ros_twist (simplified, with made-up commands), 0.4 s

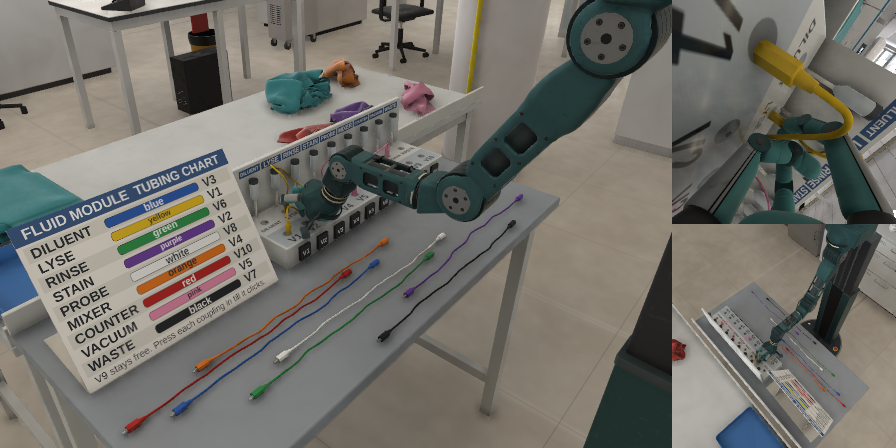R 695 48 962, 91 4 -41, 41 0 91, 14, tips 0 29 107, 7 4 149, -7 4 149. Base. Camera -168 782 1625, 59 -60 -54, -72 -69 0

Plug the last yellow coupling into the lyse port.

twist: {linear: {x: 0.000, y: 0.000, z: 0.000}, angular: {x: 0.00, y: 0.00, z: 0.00}}
gripper: {position: 0.032}
thumb: {thumb_x: 0.000, thumb_y: 0.000, thumb_z: -0.003}
index: {index_x: 0.032, index_y: 0.018, index_z: 0.007}
middle: {middle_x: -0.029, middle_y: 0.016, middle_z: 0.007}
cmd_vel: {linear: {x: 0.000, y: 0.000}, angular: {z: 0.000}}
